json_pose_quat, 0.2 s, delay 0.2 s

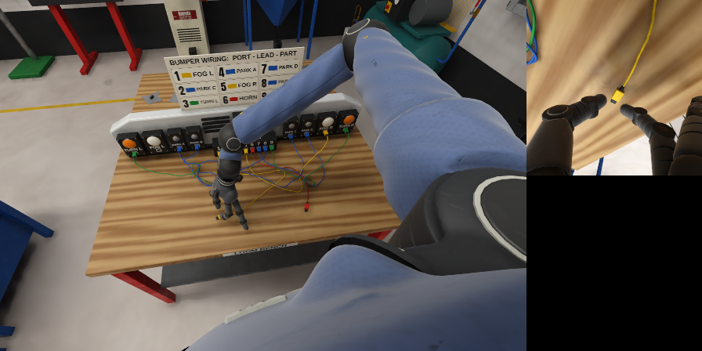R 607 -133 912, 4 24 -97, -97 -24 -9, 75, tips 0 -24 177, 15 125 157, -15 21 178. Base. Head -30 53. Camera 122 -45 1752, 52 -31 -80, -51 -86 0
{"arm": {"position": [0.607, -0.133, 0.912], "rotation": [0.107, -0.785, 0.607, 0.060], "gripper": 0.075, "thumb": [0.000, -0.024, 0.177], "index": [0.015, 0.125, 0.157], "middle": [-0.015, 0.021, 0.178]}, "base": [0.000, 0.000, 0.000], "head": [-0.532, 0.918]}

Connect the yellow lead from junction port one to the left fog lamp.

{"arm": {"position": [0.602, -0.134, 0.903], "rotation": [0.106, -0.786, 0.605, 0.060], "index": [0.015, 0.127, 0.155], "middle": [-0.015, 0.022, 0.178]}}
